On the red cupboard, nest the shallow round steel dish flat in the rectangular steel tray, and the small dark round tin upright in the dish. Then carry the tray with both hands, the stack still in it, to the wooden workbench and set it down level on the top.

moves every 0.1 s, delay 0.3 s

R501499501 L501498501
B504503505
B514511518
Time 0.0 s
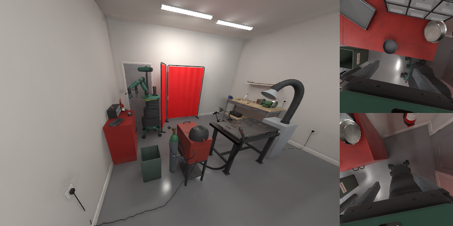C523 R293648835500600500477500597110e327537892 L300648718500600500476500597110e341546776

B526521532
B534529543
B536532547
R500500491 B534529544
L504500498 B527522534
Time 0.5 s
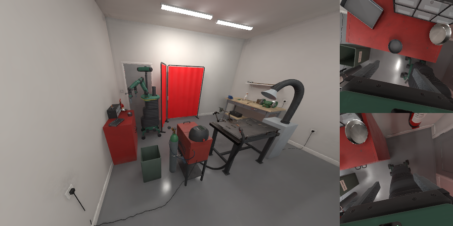C523 R289647825500600499470501595110e321537884 L305646709500600499470501595110e341546769

B515512519
B505507506
B504515500
B507530499
B509543499
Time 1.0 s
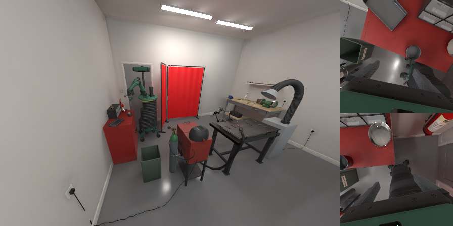C523 R285648795500600501459499591110e307537860 L314649681500600501458499591110e343546749

B511551499
B513554499
B512550499
B509540499
B506526499
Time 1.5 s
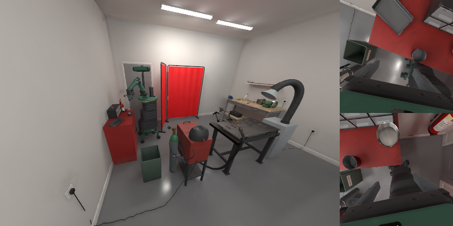C523 R287648779501600500459501591110e310538842 L316647665500600499459501591110e346547731

B503510500
hold
hold
hold
hold
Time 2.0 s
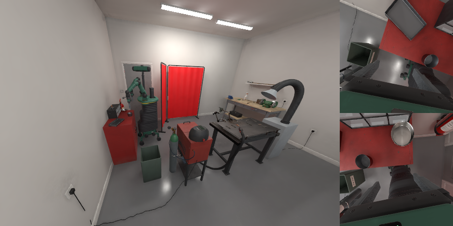C523 R292648760500600501459499591110e315537825 L321649646500600501459499591110e350545714

hold
hold
hold
hold
hold
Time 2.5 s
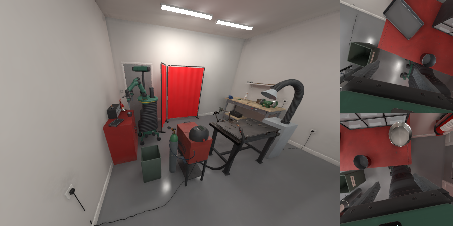C523 R291648762500600500459500591110e314537824 L320648648500600500459500591110e350546713

hold
L500498503 B500503499
B499514496
R502499498 B497529492
B496543489
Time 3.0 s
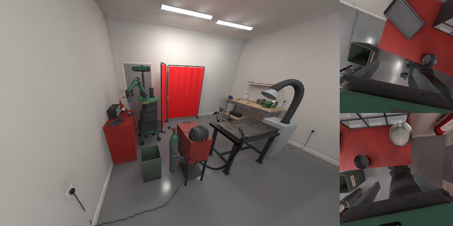C523 R291648763500600500459500591110e314537824 L320647649500600500459500591110e350546713

B496552487
B495555485
B495553485
B496546487
B497534491
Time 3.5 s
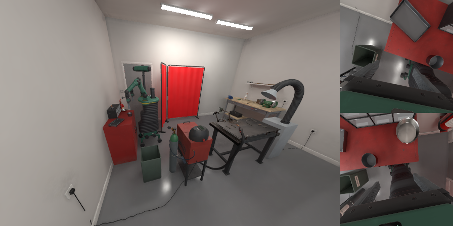C523 R301648744500600500463500593110e326538804 L325648629500600500463500593110e357547692

B498519495
B499508498
B500509498
B500519496
B500532493
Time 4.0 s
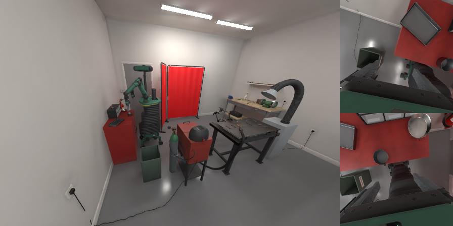C523 R308648730500600501466499594110e335537793 L328649614500600501466499594110e362546680

B500543491
B500551489
B499557488
B499561487
B500563486
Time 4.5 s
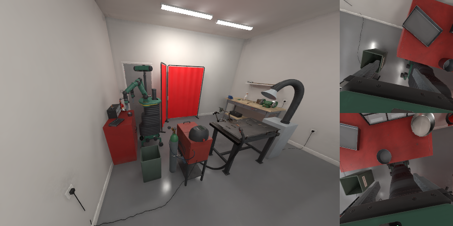C523 R310648722501600499468501595110e339538781 L328646606500600499468501595110e364546667

B500563486
B500562486
B500560487
B500555488
B499548490
